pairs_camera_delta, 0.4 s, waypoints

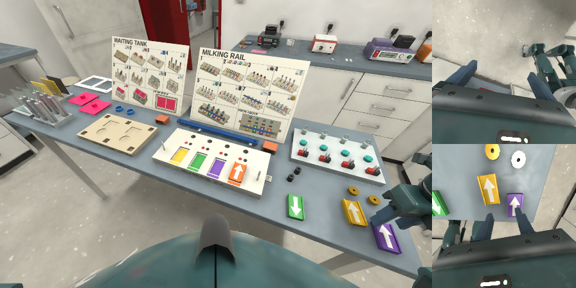R 402 180 387, -1 70 71, 99 8 -7, 46. L -472 113 265, 0 71 71, 98 14 -13, 110. Base. Head 0 45. Camera 474, 0 -70 -71

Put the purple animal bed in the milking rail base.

R: position x=+26 y=+33 z=+15 rotation rx=+0.0 ry=+8.5 rz=+7.9 grip=+10 | L: position x=+0 y=+0 z=+0
